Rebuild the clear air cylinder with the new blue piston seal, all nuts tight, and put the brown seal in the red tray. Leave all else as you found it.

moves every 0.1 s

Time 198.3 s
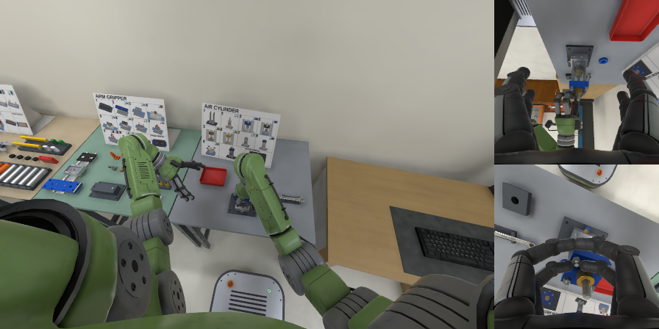C554 R503673330499600500405499468000t518494629i518504629m482512631r482487631e538633264 L447660345564576490515500599127t518574647i518426647m482426647r482574647e440614282

R507499502500456500500
R506499503500456500500
R505500504500457500500
R505499505501457500500
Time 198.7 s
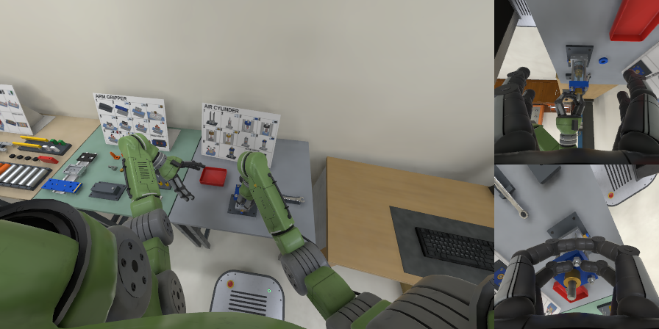C554 R505673331499600500442499419000t518494629i518504629m482512631r482487631e538630264 L447660345564576490515500599127t518574647i518426647m482426647r482574647e440614282

R504499505501456500500
R503499504501465499500m500469474
R502499502501483500500
hold
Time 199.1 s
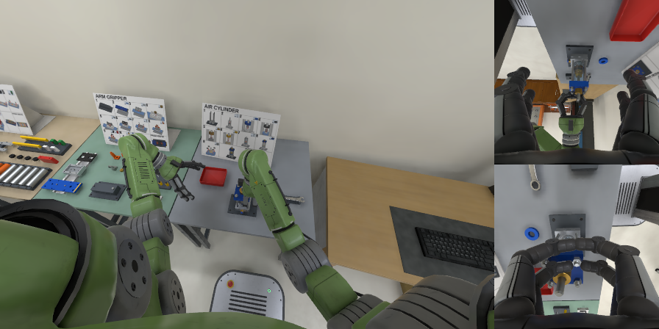C554 R506673333500600500484500401000t518494629i518504629m482513631r482487631e538629265 L447660345564576490515500599127t518574647i518426647m482426647r482574647e440614282

R501499499500500500500
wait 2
Rt501515488i500476480m500471477r500529477
Rt500506495i500489491m500482488r500518488
Rt500495500i500505499m500497497r500503497
